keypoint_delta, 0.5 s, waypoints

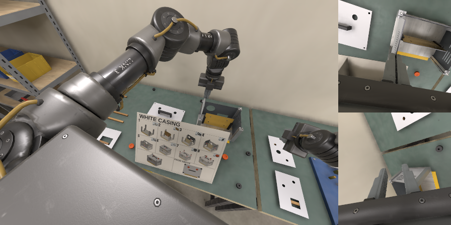R 489 477 259, 33 74 58, -36 67 -65, 29. L 200 479 499, 0 100 0, 96 0 -29, 1. Base. Camera 732, 0 78 63, 100 0 0

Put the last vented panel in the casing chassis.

R500500500 L500558501496500498505500496 B500500500
